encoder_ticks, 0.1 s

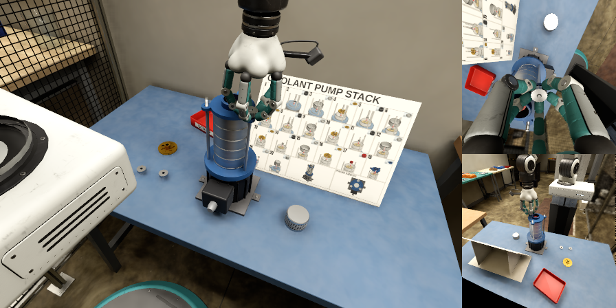R joints 21 13 128 1 40 -169, 437 -141 309, 0 1 -100, -85 53 0, 26, tips 0 -22 145, 21 -7 146, 13 17 146, -12 17 146, -19 -6 145. Torso joints 804. Base. Camera 34 -304 584, 66 33 -68, 48 -88 3
2285,2191,3503,2055,2500,121,26,0,-22,145,21,-7,146,13,17,146,-12,17,146,-19,-6,145,804,0,0,2048

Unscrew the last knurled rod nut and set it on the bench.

2286,2189,3503,2055,2502,150,29,0,-23,145,22,-7,146,14,18,146,-12,18,146,-21,-7,145,804,0,0,2048
